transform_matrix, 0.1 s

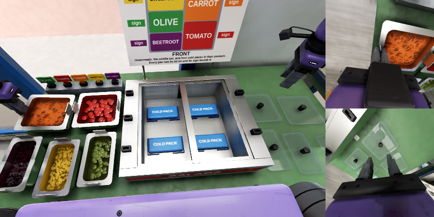R 449 -454 972, -1 0 -100, 87 -50 -1, 40. L 458 507 872, 0 2 -100, 0 -100 -2, 7. Base. Head -4 58. Camera 120 -4 1359, 53 -4 -85, -7 -100 0
right matrix: 0.499 0.867 -0.008 0.449 0.867 -0.499 -0.004 -0.454 -0.007 -0.005 -1.000 0.972; gripper: 0.040
left matrix: 1.000 -0.004 0.000 0.458 -0.004 -1.000 0.018 0.507 0.000 -0.018 -1.000 0.872; gripper: 0.007
base: 0.000 0.000 0.000
head: -0.071 1.012

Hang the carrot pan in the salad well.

right matrix: 0.499 0.867 -0.007 0.448 0.867 -0.499 -0.003 -0.455 -0.006 -0.005 -1.000 0.972
left matrix: 1.000 -0.004 0.001 0.458 -0.004 -1.000 0.001 0.505 0.001 -0.001 -1.000 0.882; gripper: 0.000
head: -0.071 1.010
